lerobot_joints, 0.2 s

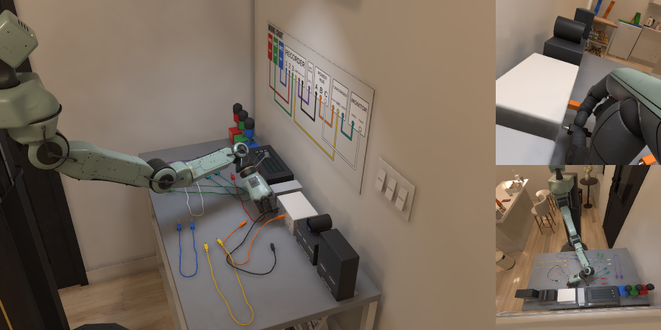R joints -36 49 42 -51 -94 120, 755 254 829, 39 -10 -92, 16 -97 17, 0, tips 22 42 128, 27 67 131, 8 54 76, -13 52 68. Torso joints 566. Base. Camera 612 -1149 1894, 3 85 -52, 100 -4 -1
{"j1.pos": -35.5, "j2.pos": 49.3, "j3.pos": 41.6, "j4.pos": -50.9, "j5.pos": -93.8, "j6.pos": 119.6, "grip.pos": 0, "thumb_x.pos": 22.1, "thumb_y.pos": 42.0, "thumb_z.pos": 128.2, "index_x.pos": 26.6, "index_y.pos": 66.8, "index_z.pos": 130.9, "middle_x.pos": 8.1, "middle_y.pos": 54.5, "middle_z.pos": 75.7, "ring_x.pos": -13.4, "ring_y.pos": 52.1, "ring_z.pos": 67.7, "t1.pos": 565.9, "forward.pos": 0.0, "left.pos": 0.0, "turn_left.pos": 0.0}

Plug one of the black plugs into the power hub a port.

{"j1.pos": -35.5, "j2.pos": 49.9, "j3.pos": 40.4, "j4.pos": -50.9, "j5.pos": -93.4, "j6.pos": 120.0, "grip.pos": 0, "thumb_x.pos": 23.8, "thumb_y.pos": 52.0, "thumb_z.pos": 123.8, "index_x.pos": 26.9, "index_y.pos": 56.9, "index_z.pos": 125.3, "middle_x.pos": 8.2, "middle_y.pos": 54.1, "middle_z.pos": 76.0, "ring_x.pos": -13.4, "ring_y.pos": 52.2, "ring_z.pos": 67.7, "t1.pos": 565.9, "forward.pos": 0.1, "left.pos": 0.0, "turn_left.pos": 0.0}
